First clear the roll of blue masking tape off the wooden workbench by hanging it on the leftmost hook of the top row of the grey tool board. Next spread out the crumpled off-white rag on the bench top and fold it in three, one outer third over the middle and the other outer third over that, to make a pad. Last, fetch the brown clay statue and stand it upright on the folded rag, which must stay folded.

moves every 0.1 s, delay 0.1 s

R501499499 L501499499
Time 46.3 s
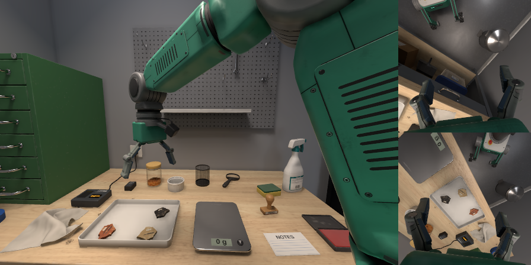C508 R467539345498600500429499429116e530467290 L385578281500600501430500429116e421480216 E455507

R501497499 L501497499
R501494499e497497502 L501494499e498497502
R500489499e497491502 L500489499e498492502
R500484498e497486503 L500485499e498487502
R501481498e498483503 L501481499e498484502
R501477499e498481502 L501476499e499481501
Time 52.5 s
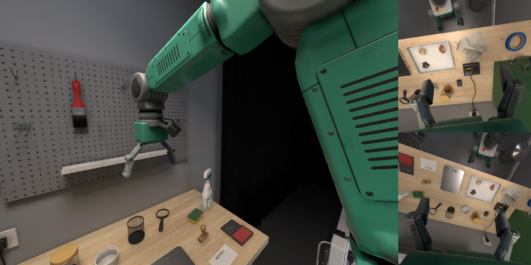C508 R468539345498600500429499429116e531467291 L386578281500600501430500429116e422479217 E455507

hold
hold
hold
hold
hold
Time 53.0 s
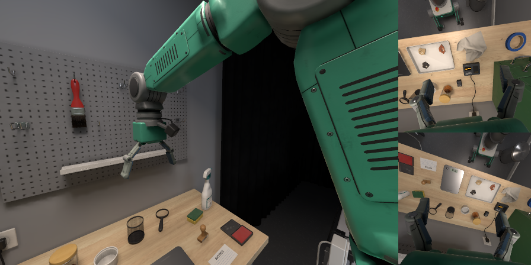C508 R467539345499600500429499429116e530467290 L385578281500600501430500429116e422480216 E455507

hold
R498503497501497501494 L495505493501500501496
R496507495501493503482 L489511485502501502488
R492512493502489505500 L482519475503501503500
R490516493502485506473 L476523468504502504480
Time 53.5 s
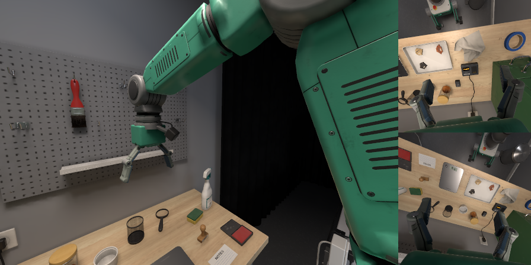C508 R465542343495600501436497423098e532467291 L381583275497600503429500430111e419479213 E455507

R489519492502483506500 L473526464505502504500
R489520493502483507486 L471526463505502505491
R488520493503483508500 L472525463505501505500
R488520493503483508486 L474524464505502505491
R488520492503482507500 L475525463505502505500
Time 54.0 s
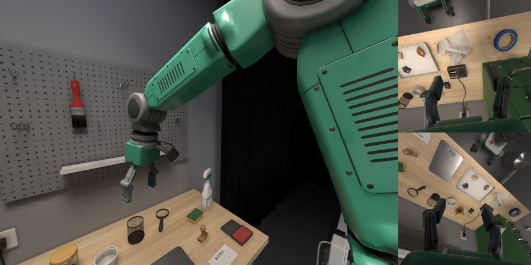C508 R460552341483599502461495408068e534467296 L368596259491599511427501432083e410480206 E455507

R488520492502482507486 L474527463505502505491
R489519493502483507500 L472527464505501505500
R490519494503483507487 L471527465505501505491
R490518494503483507500 L473528464505502505500
R490518494502485507494 L475531464505502505494
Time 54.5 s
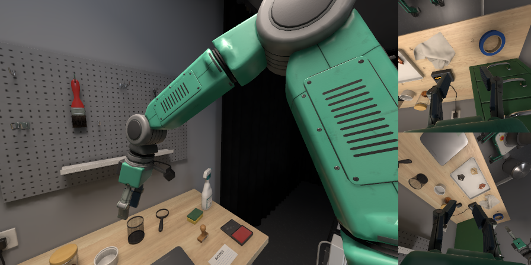C508 R453565337470595499496497400035e536471308 L351612239482596522424501435061e393488193 E455507

R492514496502488506500 L476535469504501505500
R496509497501491504500 L476539477503501504500
R499503499 L480542490
L484543501
R502499500 L491534507500500501500
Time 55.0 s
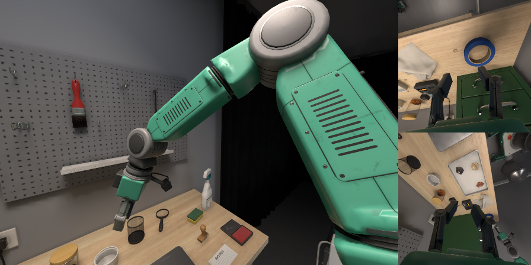C508 R450569336465594496509499400030e537473314 L339634230479594527423501436055e377505190 E455507

L498522507
L502508504
hold
L502498500
hold
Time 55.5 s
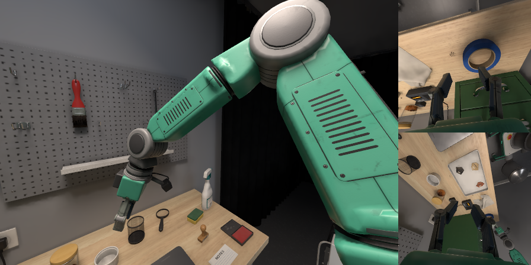C508 R450569336465594496509499400030e537473314 L338641231478594527423500436055e375510193 E455507

hold
hold
R502498500 L502497500
R503498500 L503495500
hold
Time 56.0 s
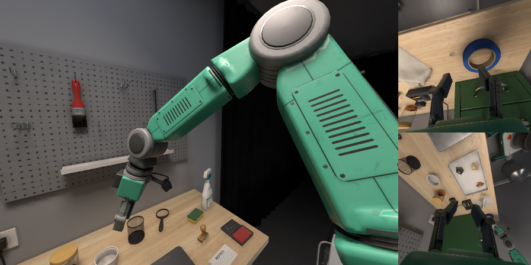C508 R450569336465594496509499400030e537473314 L338641231478594527423500436055e375511193 E455507

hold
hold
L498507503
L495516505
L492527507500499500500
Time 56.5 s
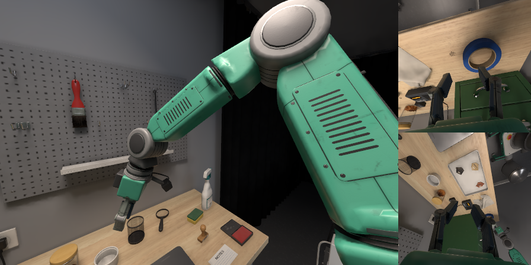C508 R450569336465594496509499400030e537473314 L337644233478594527423500436055e373514194 E455507

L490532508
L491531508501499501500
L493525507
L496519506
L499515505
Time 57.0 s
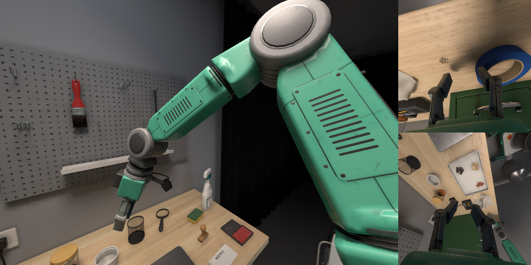C508 R450569336465594496509499400030e537473314 L332659236477594527424500435054e369528199 E455507

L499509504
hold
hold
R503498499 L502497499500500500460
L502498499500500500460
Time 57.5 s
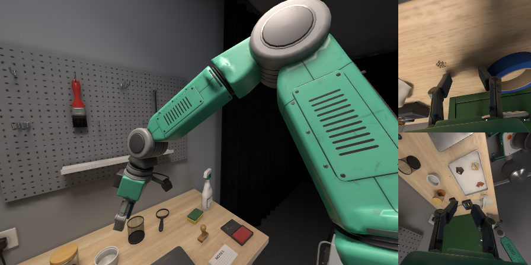C508 R450569336465594496509499400030e537473314 L332662237477593527424500435055e368531199 E455507

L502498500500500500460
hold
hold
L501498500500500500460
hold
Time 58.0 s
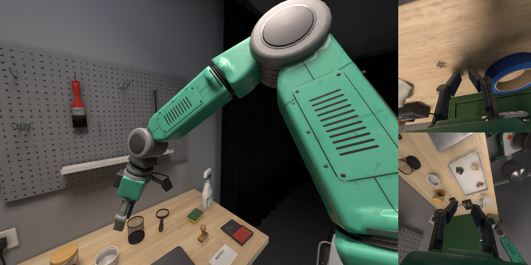C508 R450569336465594496509499400030e537473314 L332662237478594527424501435015e368531199 E455507

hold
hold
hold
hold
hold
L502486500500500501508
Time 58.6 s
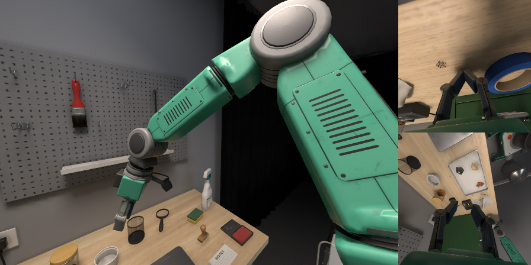C508 R450569336465594496509499400030e537473314 L332662237478594527424501435000e368531199 E455507

L500475500500500501537
L489472495
L477477489499500500540
L473485488499500499540
L478492491500500500532
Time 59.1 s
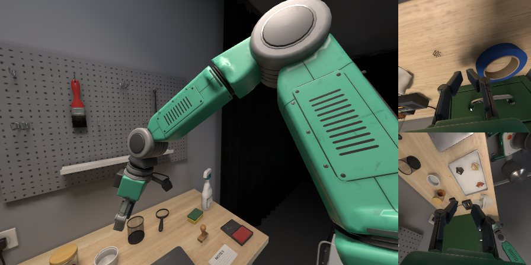C508 R450569336465594496509499400030e537473314 L325652234477594527424500435037e368525191 E455507

L488497494500500500500
hold
hold
hold
hold
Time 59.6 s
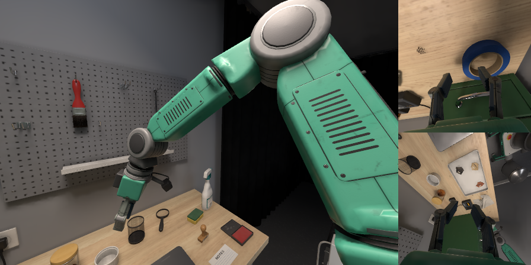C508 R450569336465594496509499400030e537473314 L321651233477594527424500435055e368526189 E455507

hold
hold
L502498501
hold
hold
hold
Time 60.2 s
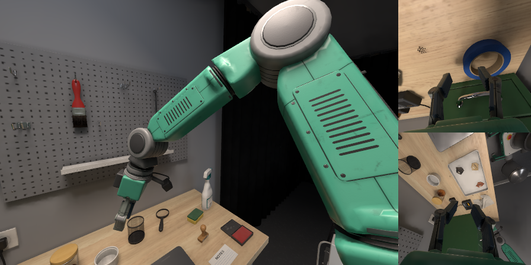C508 R450569336465594496509499400030e537473314 L321651233477594527424500435055e368526189 E455507

L499504501
L496511502
L494517503
L493517504
L495516504
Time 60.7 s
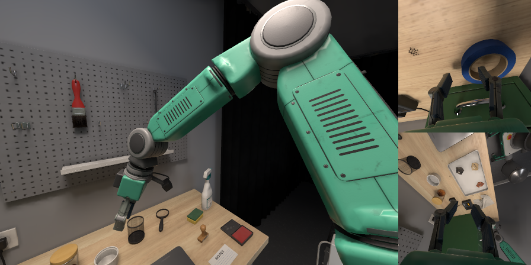C508 R450569336465594496509499400030e537473314 L318658234478594527424500435055e366534190 E455507

L498513503
L500507501
hold
hold
L502497500500500500460
L502498500500500500460
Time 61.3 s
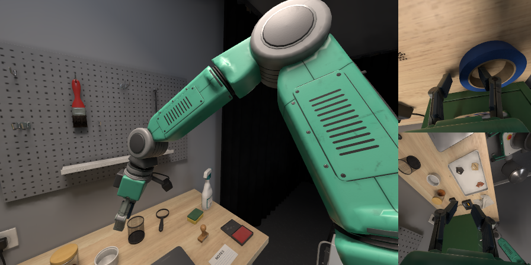C508 R450569336465594496509499400030e537473314 L317662235478594527424500435055e365538191 E455507

L501498500500500500460
hold
L502498500500500500460
L502498500500500501472
hold
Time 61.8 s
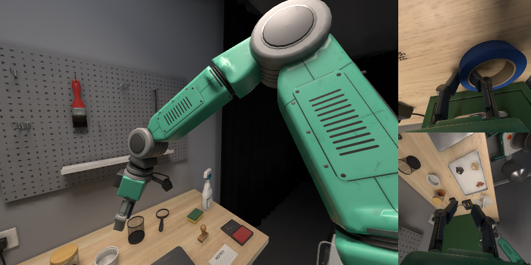C508 R450569336465594496509499400030e537473314 L317662235477594527424500435018e365538191 E455507

hold
hold
hold
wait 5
Le500503503
Le501502506
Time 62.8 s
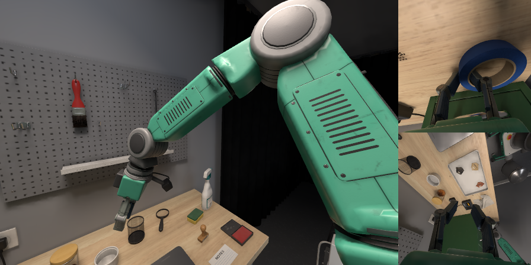C508 R450569336465594496509499400030e537473314 L317662235477594527424500435018e365538191 E455507

L501497499500500500500e502501508
Le502501509
L502498500
Le502502509
Le502502511
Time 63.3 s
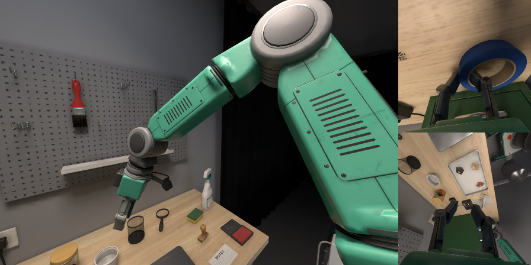C508 R450569336465594496509499400030e538473314 L317662235477594527424500435018e366537195 E455507

L505495497
L510491490
L515481487500500500500
L518467490
L520457500
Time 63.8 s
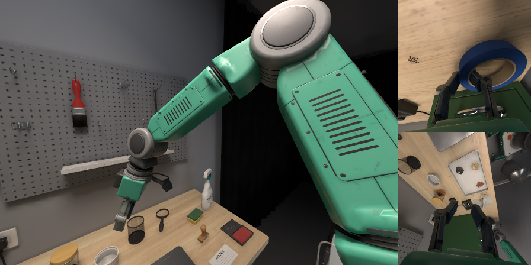C508 R450569336465594496509499400030e538473314 L322655231477594527424500435018e368528192 E455507

L522455511500499500500
L525457522502497502500
L528462529504495505500
L532467533505493507500
L534471534506493507500
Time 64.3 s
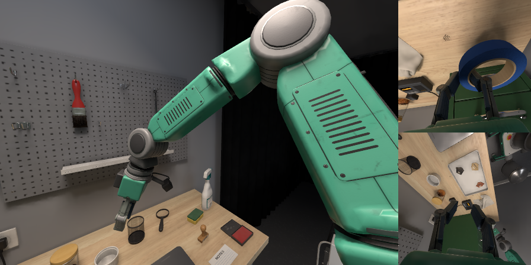C508 R450570336465594496509499400030e537473314 L335635242470590530429499430018e378508199 E455507

L535473533506493507500e521480520
L534473532506493507500
L534474532506493507500
L534475535506493507500
L534475536505493507500
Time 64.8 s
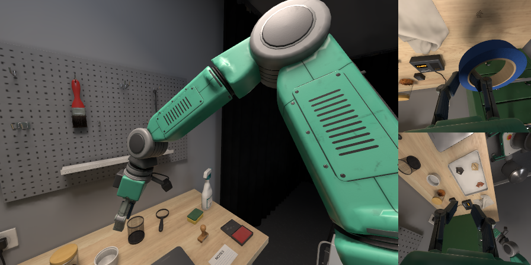C508 R450569336465594496509499400030e537473314 L352622260454582535439499421018e391498211 E455507

L533475536505493507500
L533475535506494507500
L533476532506494507500
L528479526505495506500e536494524
L520485518503496504500e527497517
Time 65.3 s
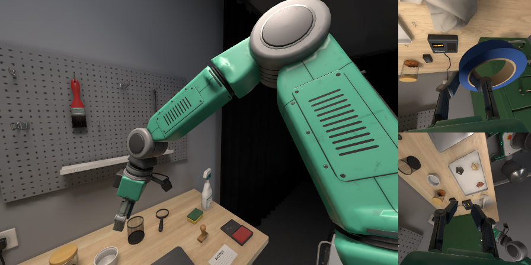C508 R450569336465594496509499400030e536473314 L368610277441572536448500414018e413491226 E455507

L512490510502497502500
L504495503501499501500
hold
L499499498
hold
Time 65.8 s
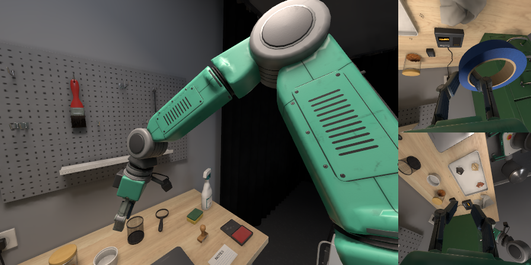C508 R450570336465594496509499400030e536473314 L370608280439570536450501413018e417490228 E455507

hold
hold
L500499497
L499499497
hold
hold
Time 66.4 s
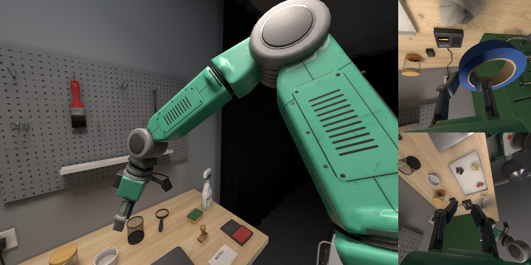C508 R450570336465594496509499400030e537473314 L370608280439570536450501413018e416491228 E455507

hold
B501499497
B503497487
B506493474
B509488460
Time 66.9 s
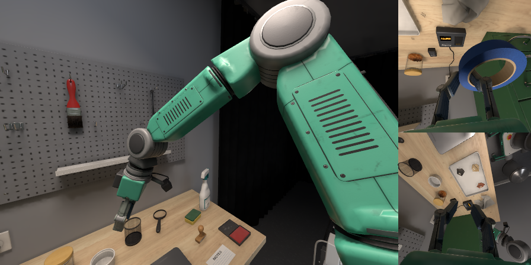C508 R450569336465594496509499400030e537473315 L370608280439570536450501413018e417491229 E455507

B512483448
B514480438
B516479430
B517478425
B517477423
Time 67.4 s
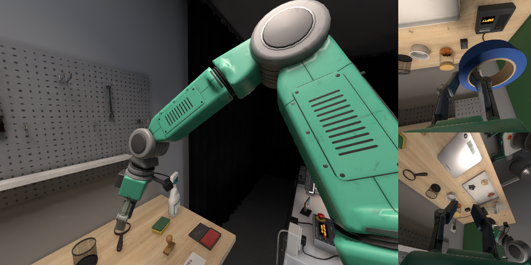C508 R451570337465594496509499400030e538473315 L371608281439571536450501413018e418491229 E455507

B516477424
B515479428
B514481435
B512483444
B510486455
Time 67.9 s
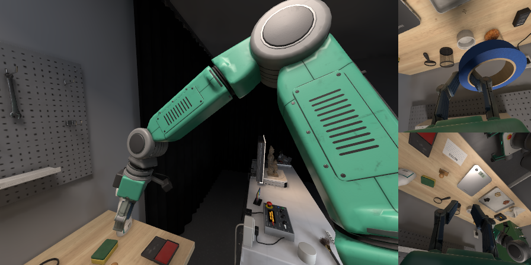C508 R450570336465593495509498400030e536473313 L370608280438570535451500413018e416490227 E455507

B507491468
B504495483
hold
hold
hold
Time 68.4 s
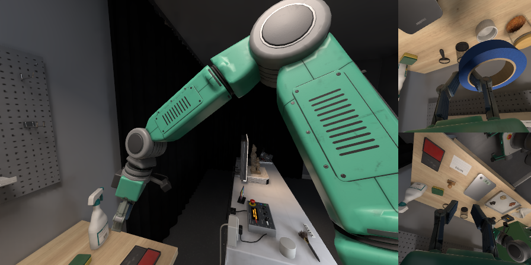C508 R449569335465594496509499400030e535473312 L369608279439570536451501413018e415490226 E455507

hold
hold
hold
hold
hold
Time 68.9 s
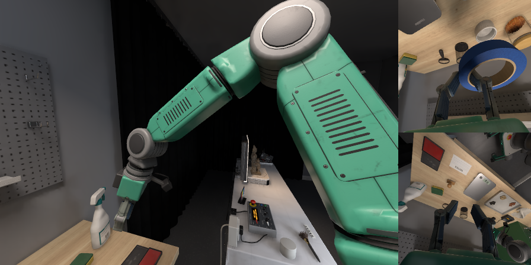C508 R450570336465594496509499400030e537473314 L370608280439570536450501413018e417491228 E455507

hold
hold
L496489495501500502500
L492478491502499505500
L487464487503499507500
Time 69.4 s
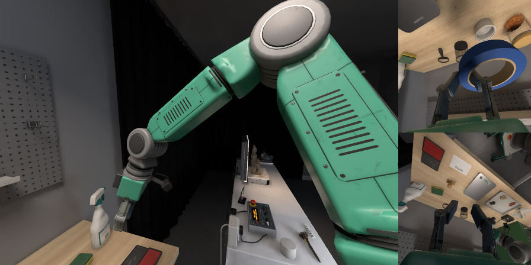C508 R450570336465594496509499400030e537473313 L369606279437569536450501413018e417490227 E455507

L483456485504498509500
L479452481504498510500
L478452479504498511500
L476451480504498511500
L476450481505497511500
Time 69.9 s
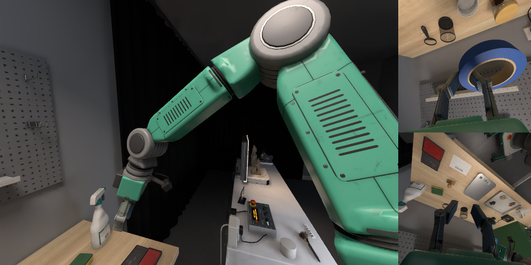C508 R450570336465594496509499400030e536473314 L357580270425553539453498412018e423477212 E455507

L477449481505497511500
L478449480505498511500
L479450480504498511500e506488473
L479450481504497511500
L480449483505497511500
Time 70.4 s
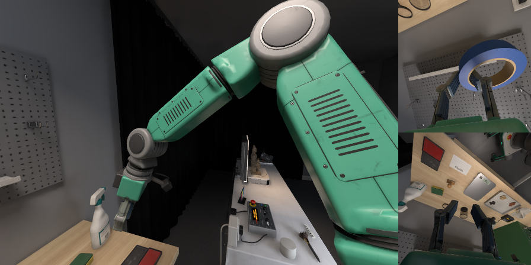C508 R450569336465594496509499400030e536473314 L345554261414534539458497409018e428469197 E455507

L481448484505498512500
L481447484505498512500
L481447484504498511500
L483452485504498510500e527497510
L486458486504498509500e542501537
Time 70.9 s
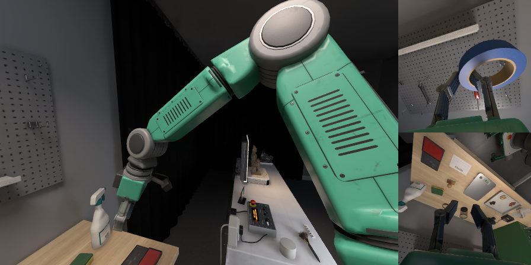C508 R450569336465594496509499400030e537473315 L334528253409514538461497408018e436465189 E455507

L488459488503498509500e539504540
L486454487504497509500e524505527
L482452484504497510500e510503514
L479450482504498511500e498501503
L478450481505498511500e491500497
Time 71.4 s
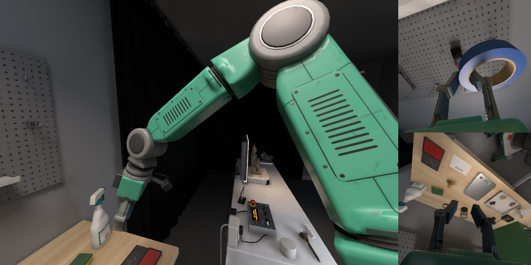C508 R450570336465594496509499400030e536473314 L324505245406495535465497406018e447466198 E455507

L478450480505498511500e491500498
L479449480505498511500e490501499
L480447481505497512500e487501497
L479448482505497512500e482501495
L475450485504498511500e477502497
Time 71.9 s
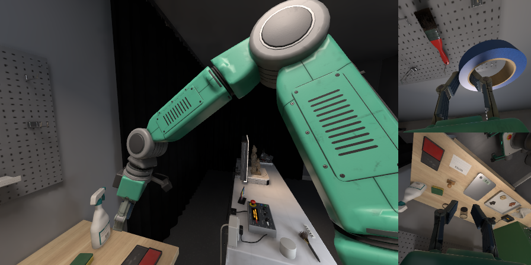C508 R450569336465594496509499400030e536473314 L314480237408476530469499405018e444466196 E455507

L470455490504498509500e471505500
L464464499e465508504
L462475506501500502500e462511506
L469485508500500501500e467511508
L480492506
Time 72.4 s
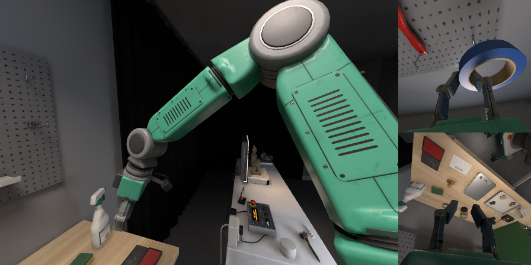C508 R450570336465594496509499400030e537473314 L294461236410465527471500404018e426469196 E455507

L493495503
hold
hold
hold
hold
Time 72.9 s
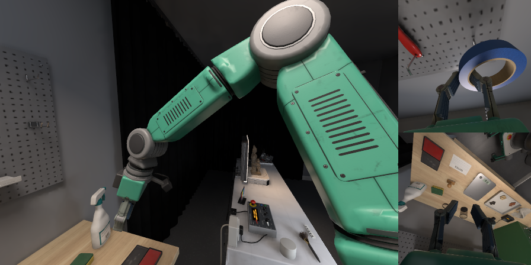C508 R450569336465594496509499400030e537473314 L292461237410465527471500404018e424470197 E455507

hold
L503498502
L504497502
L504497502
hold
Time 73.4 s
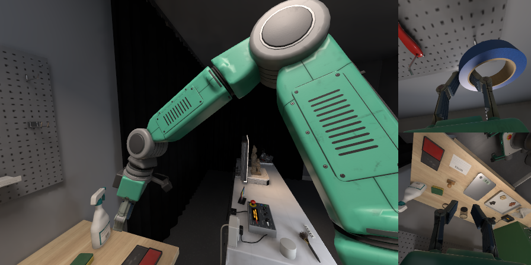C508 R450570336465594496509499400030e537473314 L292461238410465527471500404018e424470197 E455507

L503498500
hold
L501498500
L494499502
L486500505
L477502509
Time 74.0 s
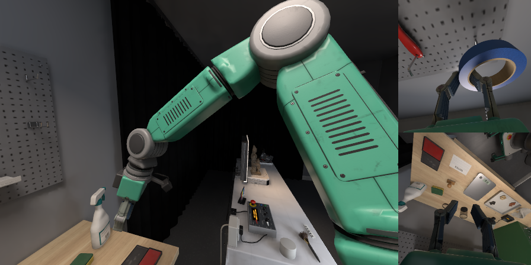C508 R450569336465594496509499400030e536473314 L290461239410465527471500404018e422471198 E455507

L472502511500500501500
L470501510
L472499509
L475499507
L479502506
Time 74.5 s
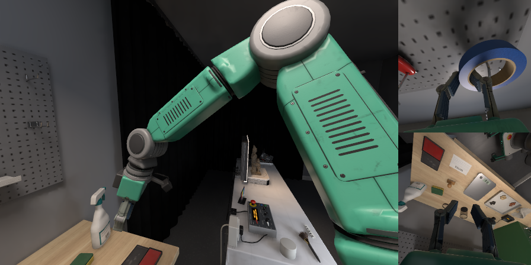C508 R450570336465594496509499400030e537473314 L273462244410465527471500404018e405482203 E455507

L487509505
L496516503
L501517501
L503514500
L503508500
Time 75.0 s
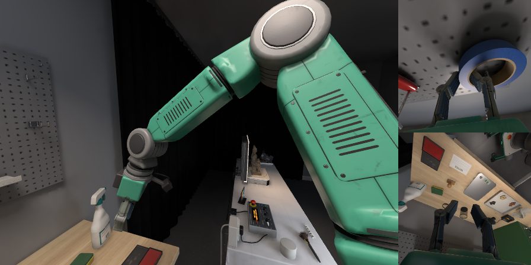C508 R450570336465594496509499400030e537473314 L269471246410465527471500404018e401486204 E455507

hold
hold
hold
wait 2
L503497498
L504497498
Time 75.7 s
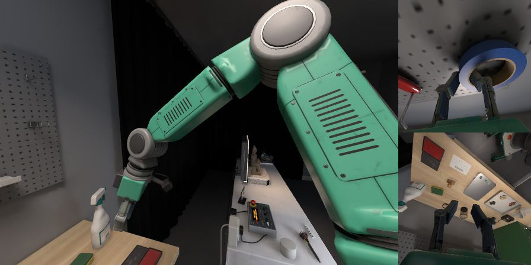C508 R450570336465594496509499400030e537473314 L269472246410465527471500404018e401486205 E455507

hold
hold
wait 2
L502499499
L503501499
L503503499
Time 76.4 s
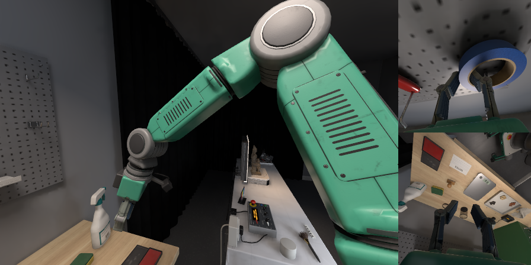C508 R450570336465594496509499400030e537473314 L269472245410465527471500404018e401486204 E455507

L503503500
L503503500
L503504500
L503504500
L503497500
